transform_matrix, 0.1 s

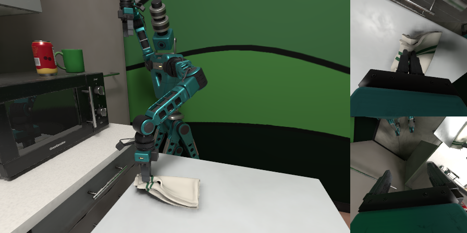R 281 34 1362, 0 0 -100, 0 100 0, 94. L 393 595 819, 0 0 -100, -56 -83 0, 9. Camera 573 1191 1259, -43 -85 -31, -89 45 0
right matrix: -1.000 0.000 0.000 0.281 0.000 1.000 0.001 0.034 0.000 0.001 -1.000 1.362; gripper: 0.094
left matrix: 0.826 -0.564 0.003 0.393 -0.564 -0.826 0.000 0.595 0.003 -0.002 -1.000 0.819; gripper: 0.009

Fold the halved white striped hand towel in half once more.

left matrix: 0.825 -0.565 0.001 0.392 -0.565 -0.825 -0.002 0.593 0.002 0.001 -1.000 0.824; gripper: 0.005
